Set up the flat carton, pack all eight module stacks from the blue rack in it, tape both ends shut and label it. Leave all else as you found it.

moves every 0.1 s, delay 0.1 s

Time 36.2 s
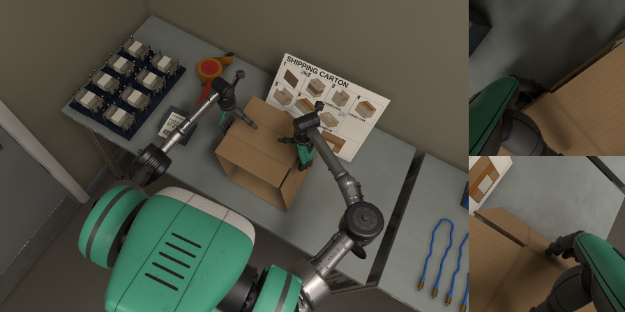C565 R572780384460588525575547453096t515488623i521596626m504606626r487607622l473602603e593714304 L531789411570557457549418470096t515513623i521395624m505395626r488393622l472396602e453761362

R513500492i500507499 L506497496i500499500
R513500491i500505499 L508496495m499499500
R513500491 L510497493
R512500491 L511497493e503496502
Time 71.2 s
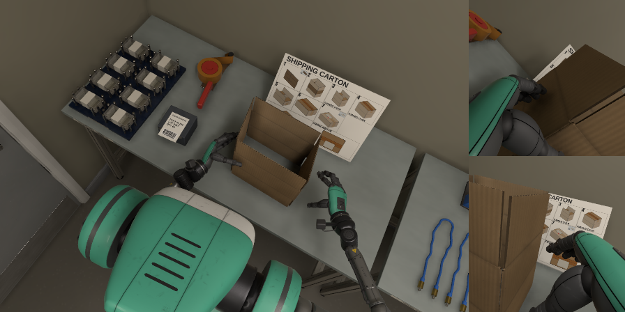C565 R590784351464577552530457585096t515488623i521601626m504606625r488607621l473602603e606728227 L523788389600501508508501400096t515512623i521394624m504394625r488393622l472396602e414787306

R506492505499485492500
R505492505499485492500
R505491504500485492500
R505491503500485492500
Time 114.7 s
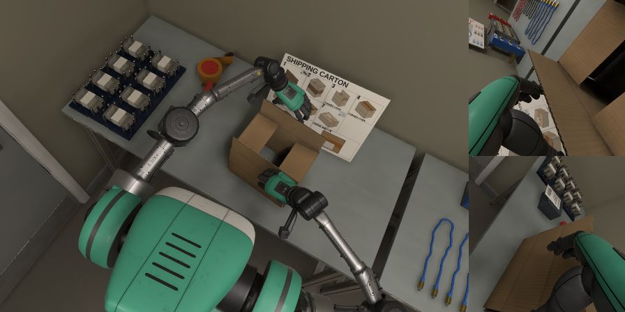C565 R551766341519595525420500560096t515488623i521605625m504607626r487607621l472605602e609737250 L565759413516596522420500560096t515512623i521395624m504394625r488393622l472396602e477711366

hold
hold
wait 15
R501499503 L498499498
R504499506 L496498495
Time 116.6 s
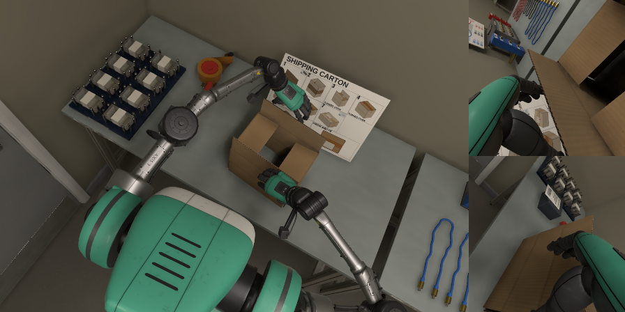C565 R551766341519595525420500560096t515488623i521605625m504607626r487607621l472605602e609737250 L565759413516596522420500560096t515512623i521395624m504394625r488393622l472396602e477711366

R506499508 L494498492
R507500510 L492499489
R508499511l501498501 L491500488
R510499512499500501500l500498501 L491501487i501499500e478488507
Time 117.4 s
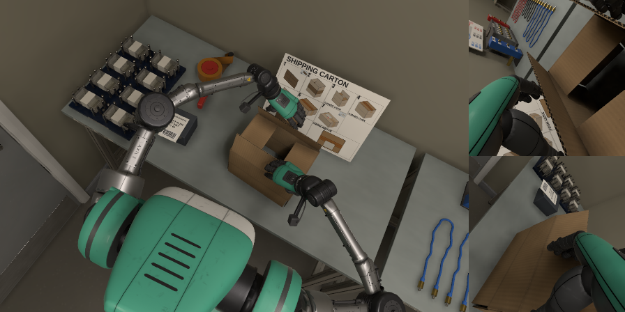C565 R558765350517596524419500558096t515488623i521605625m504607626r489607621l476603603e609740255 L559759405516596523419500559096t515512623i518395624m504394625r488393622l472396602e462703372

R510503514497502502500r498500501l494500500 L491508486499501501500
R509504513497502502500 L491510487498501501500i505497499
R509506512496502503500l495502499 L492513489497502502500
R509507512495502503500l497503498 L493515491497502502500i506497500
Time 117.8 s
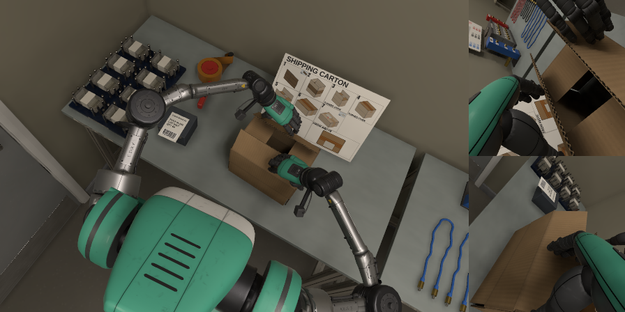C565 R561766354514597520419499558096t515488623i521605625m504607626r491608621l471603603e608741259 L555763401516596522419500558096t515512623i518394624m504394625r488393622l472396602e456702373

R510509512494502503500l501501500 L495516492497502503500
R509511512493502503500r495498501l503500500 L496516493497502503500i507499500
R508513511493502504500 L497515495497502503500i507500500
R507513509494501504500r494497501 L498515496496502503500i508500500
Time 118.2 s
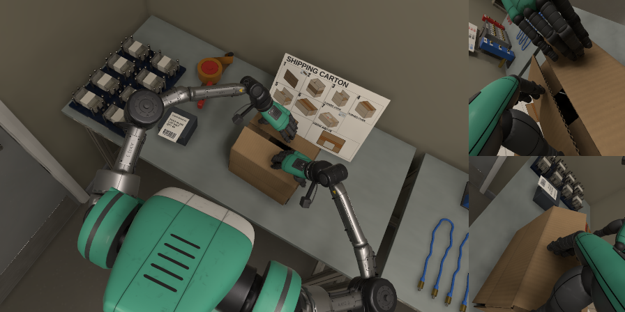C565 R563769358508599513419499559096t515488623i521605625m504607626r491608621l471604602e607743264 L553768398513598518419500559096t515512623i520393624m504394625r488393622l472396602e455704374

R507512507494501503500r494497501 L498515497496501504500i507500500
R505513506494502502500r494497501 L499515499497501504500
R504512505494502502500m498499500r496497500 L500513500498501503500
R504510504r500499500 L500510500498501502500i503499500
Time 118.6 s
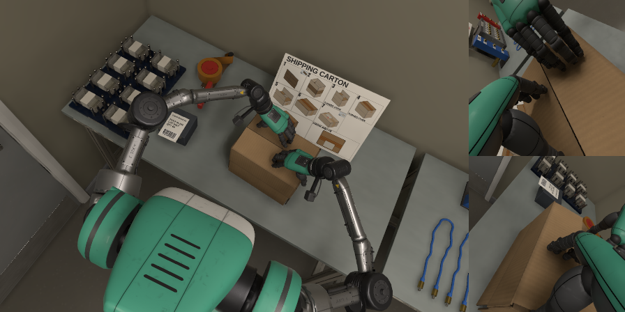C565 R565773360503600507419498558096t515488623i521605625m506607625r485606622l472602604e606745267 L553772397510599513419501559096t515512623i523395624m504394625r488393622l472396602e456707374

R503507503497501500500r502501499l500502499 L500506501499501502500
Rm496498501r502502500 Li501499500
Rr502502500l500503498
Rm496497501r502501500l500502499
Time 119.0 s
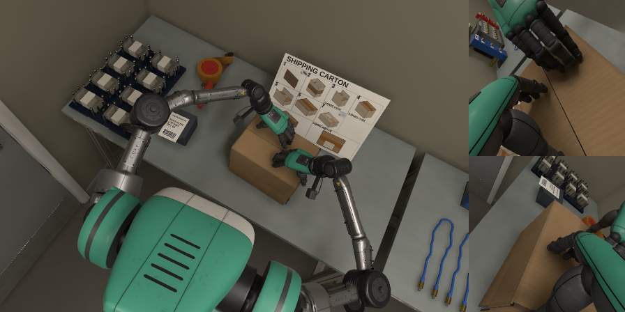C565 R565774361501600504419498559096t515488623i521605625m506608624r486607622l472603603e605746269 L553774397509599511419501559096t515512623i524393624m504393625r488393622l472396602e458708374

L500503500i499500500
Rm496496501
Rm497496502 Li499500500
Rm497496502
Li499501500
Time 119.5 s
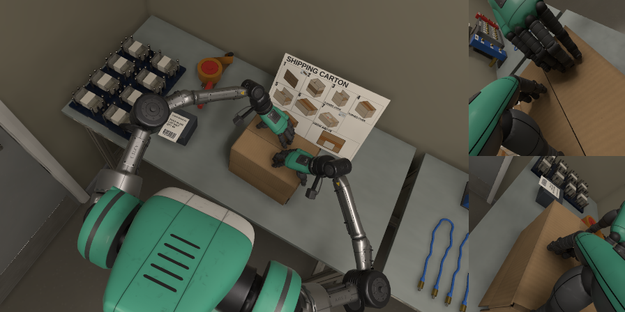C565 R565774361501600504419498559096t515488623i521605625m504608624r488607622l472604602e605746269 L553774397509599511419501559096t515512623i523393624m503393625r488393622l472396602e458708374

Lm501501500
hold
Lm502501500
Rm499495501
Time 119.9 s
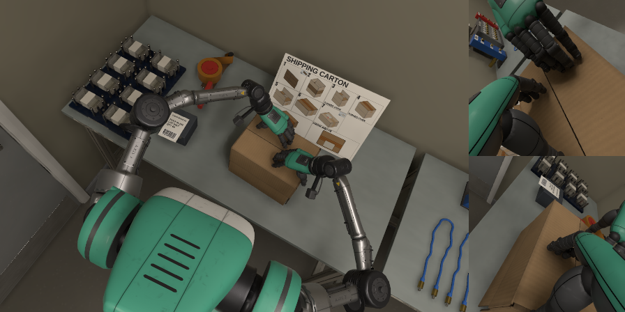C565 R565774361501600504419498559096t515488623i521605625m503607625r488607622l472605602e605746269 L553774397509599511419501559096t515512623i522393624m504393625r488393622l472396602e458708374

Li499502501
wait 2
Lm501502501
Rm499495501
hold
Rm500494501
Rm500494502
hold
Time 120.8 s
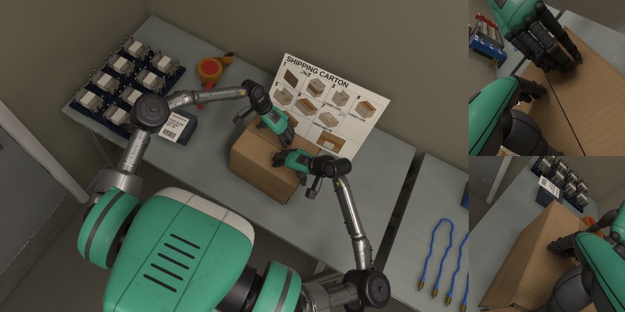C565 R565774361501600504419498559096t515488623i521605625m503607625r488607622l472605602e605746269 L553774397509599511419501559096t515512623i521394624m504394625r488393622l472396602e458708374

hold
hold
hold
Rm500494501
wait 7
Rm499494500
hold
Li500501500
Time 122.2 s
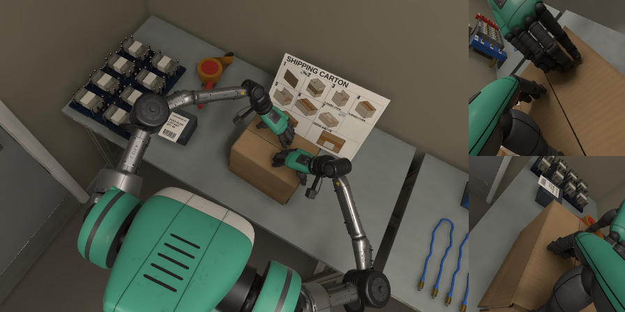C565 R565774361501600504419498559096t515488623i521605625m504606625r488607622l472605602e605746269 L553774397509599511419501559096t515512623i521394624m504394625r488393622l472396602e458708374

Rm500495501
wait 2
Rm500495502
Li500503501
Li500504501
Li500505501
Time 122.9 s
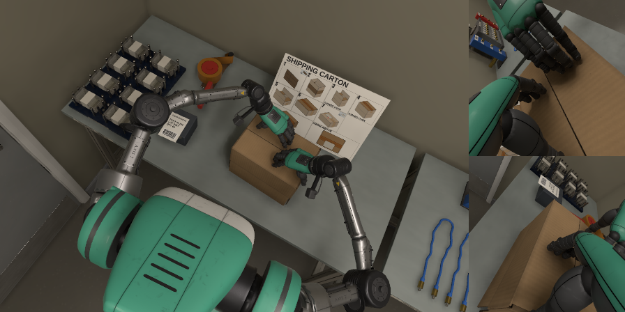C565 R565774361501600504419498559096t515488623i521605625m504606625r488607622l472605602e605746269 L553774397509599511419501559096t515512623i521394624m504394625r488393622l472396602e458708374

Li500506502
Rm499496501
Li500506502
Li500507501m500501500
Li500507501
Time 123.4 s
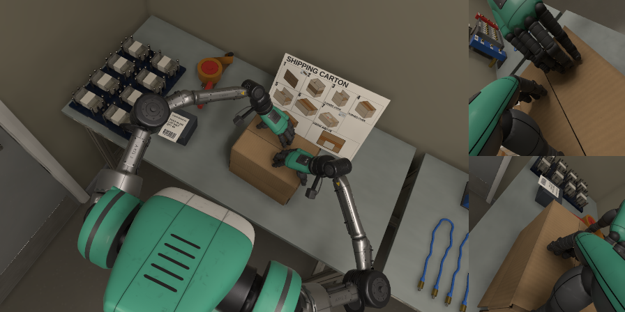C565 R565774361501600504419498559096t515488623i521605625m504606625r488607622l472605602e605746269 L553774396509599511419501559096t515512623i521398625m504394626r488393622l472396602e458708374

Li500507502m499500500
Li500509503m500499500
hold
Li500507501m500499500
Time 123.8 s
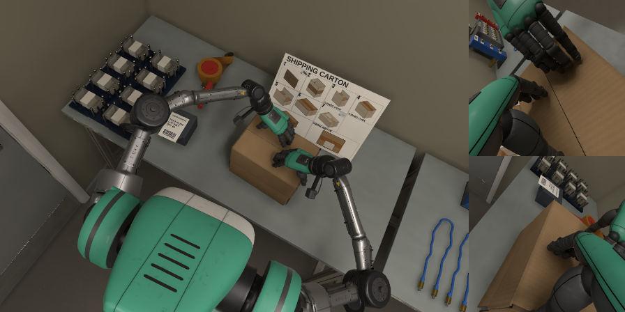C565 R565774361501600504419498559096t515488623i521605625m504606625r488607622l472605602e605746269 L553774396509599511419501559096t515512623i520401626m504395626r488393622l472396602e458708374

Rm500497501 Li500504501
Li501500500
Li501496499
Li501495498
Li501494498
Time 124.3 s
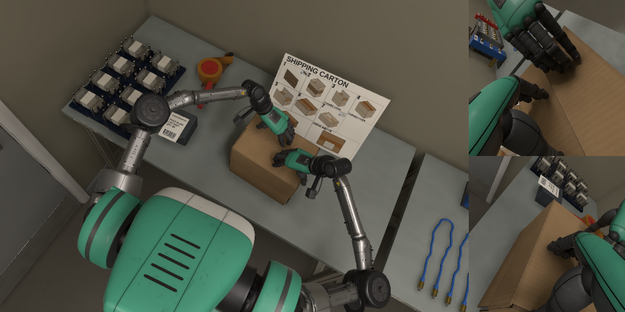C565 R566774361501600504419498559096t515488623i521605625m504606625r488607622l472605602e605746269 L553774396509599511419501559096t515512623i521404627m504394626r488393622l472396602e458708374

Li501492497
Li501491497
Li501490497
Li501489496
Rm500498501 Li501490496
hold
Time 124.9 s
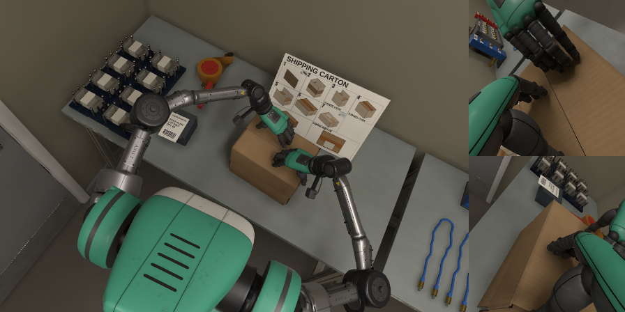C565 R565774361501600504420498559096t515488623i521605625m504606625r488607622l472605602e605746269 L552774397509599511419500559096t515512623i521396625m504394626r488393622l472396602e458708374

hold
Li500495498
hold
Li500498499m500499500
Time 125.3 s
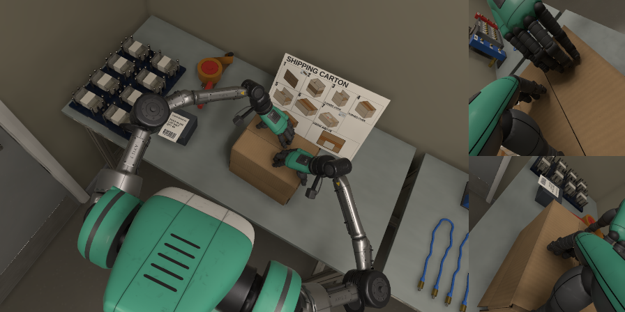C565 R566774361501600504420498559096t515488623i521605625m504606626r488607622l472605602e605746269 L553774397509599511419500559096t515512623i521393624m504394625r488393622l472396602e458708374

Li500501501
Rm499498500 Li500502501
R501499499 L501497501m500498499
R501492499 L501491501
R501484499m500498501 L500484501501500500500
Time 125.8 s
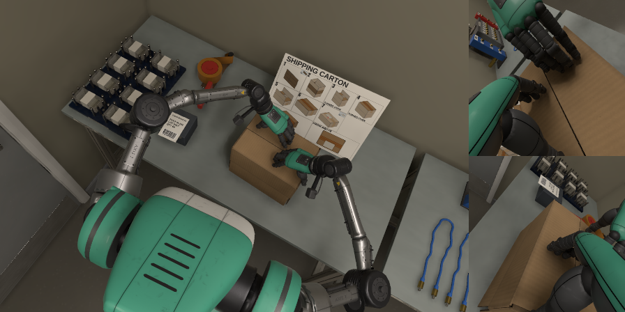C565 R566774361501600504419499559096t515488623i521605625m504606625r488607622l472605602e605746269 L553773397509599511419500559096t515512623i521393624m504394625r488393622l472396602e458708374

R502479499 L500479501502500499500
R501477498500500498500 L500477502m500501501
R501476498501501499500m500501500 L499476502501501499500i500501501
R508477494502503502500r499499500 L493478505500500496500
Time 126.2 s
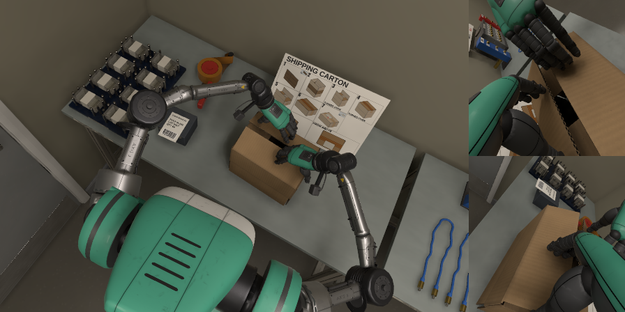C565 R566766361502600504419500559096t515488623i521605625m504604626r488607621l472605602e606743270 L553766397510599513419500559096t515512623i521394624m504393625r488393622l472396602e456704374

R517478489502506504500m500502499 L486480511499499492500
R525483483502507505500 L480484516498499490500
R530487481502506505500 L476489518497499491500
R534491479502505505500 L475492518497499492500
